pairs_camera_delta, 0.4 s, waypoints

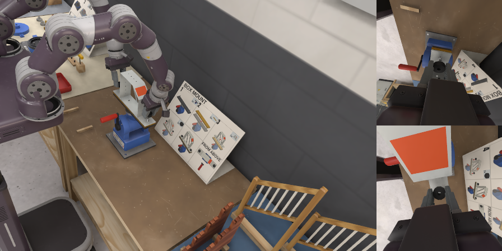R -164 -51 1275, -36 50 79, 77 -32 56, 31. L -311 -194 1391, 1 88 48, 76 -32 56, 30. Base. Camera 1113, 18 -73 -67

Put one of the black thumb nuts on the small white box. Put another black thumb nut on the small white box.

R: position x=-1 y=+9 z=+7 grip=-11 | L: position x=+1 y=+8 z=+8 grip=-28 | base forward=+0 left=+0 turn_left=+0.0
